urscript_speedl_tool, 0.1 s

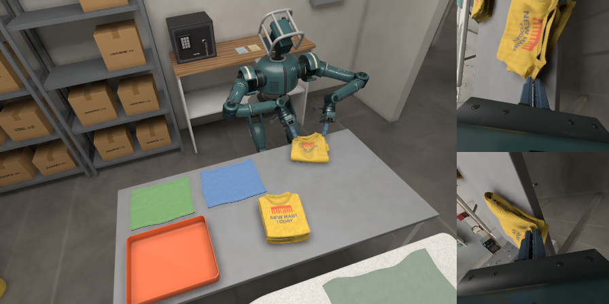R 296 982 1168, 38 65 -65, -5 72 69, 4. L 459 981 1165, -28 66 -70, -5 72 69, 5. Base. Camera 1818, -6 68 73, 100 9 0

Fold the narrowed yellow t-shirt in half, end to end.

speedl(in_tool([-0.007, 0.000, 0.006, 0.02, -0.12, -0.01]), a=5) # right
rq_move(255) # right
speedl(in_tool([0.007, 0.001, -0.060, 0.00, 0.00, 0.00]), a=5) # left
rq_move(211) # left
set_base([0.000, 0.000, 0.00])
